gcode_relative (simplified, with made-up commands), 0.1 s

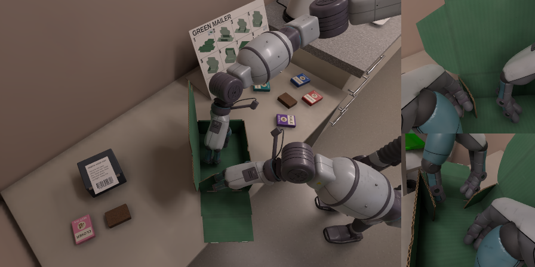R 795 25 829, -15 -9 -98, 49 86 -16, 47, tips 21 24 153, 30 91 155, 6 92 154. L 771 145 856, 17 -33 -93, -93 -35 -4, 44, tips 22 -26 153, 30 -91 155, 6 -91 154. Base. Camera 870 528 1628, 0 -59 -81, -100 0 0

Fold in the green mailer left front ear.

T1 G91 G1 X0.0 Y0.0 Z0.0 A0.0 B0.0 C0.0 S52.2
T2 G91 G1 X0.0 Y0.0 Z0.0 A-0.1 B0.0 C-0.1 S45.9
